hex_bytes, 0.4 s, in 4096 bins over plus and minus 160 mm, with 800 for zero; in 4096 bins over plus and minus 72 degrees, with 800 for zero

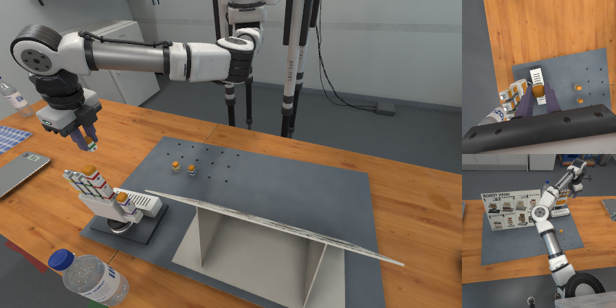R -383 316 399, -23 97 8, 29 -1 96, 21. Base. Camera 591, -5 70 72, 100 8 0

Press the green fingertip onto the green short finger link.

62A4D36288058007F2FF5800800800
